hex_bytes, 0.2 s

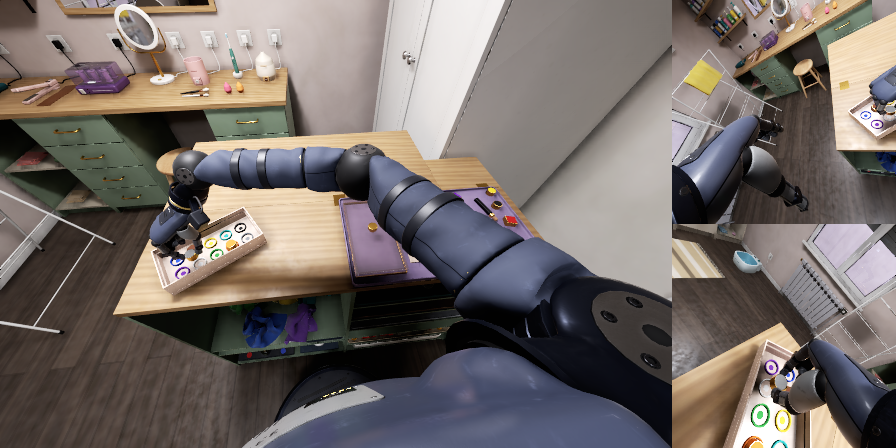R -349 468 286, 0 100 0, -89 0 -46, 11, tips 16 29 124, 15 65 125, 7 45 62, -10 43 56, -22 42 51. L -514 228 73, 0 100 0, 60 0 -80, 96, tips 15 12 123, 21 -106 124, 4 -106 125, -13 -107 122, -28 -104 102. Camera 537, 0 78 62, 100 0 0

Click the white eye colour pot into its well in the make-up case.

7F07F48D2800800800FFF80080D8008007F37F3800800800800800800800800800800800800800800800000800800800800800800800800800800800800800800800
